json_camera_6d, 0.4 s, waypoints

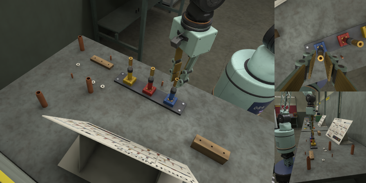R 160 -50 758, -6 64 76, -50 -68 53, 27. Base. Camera 699, 6 -64 -76
{"arm": {"position": [0.160, -0.050, 0.758], "rotation": [-0.863, 0.349, -0.365, -0.501, -0.681, 0.534], "gripper": 0.027}, "base": [0.000, 0.000, 0.000]}

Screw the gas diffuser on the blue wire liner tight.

{"arm": {"position": [0.160, -0.050, 0.758], "rotation": [-0.355, 0.700, -0.619, -0.933, -0.310, 0.185], "gripper": 0.027}, "base": [0.000, 0.000, 0.000]}
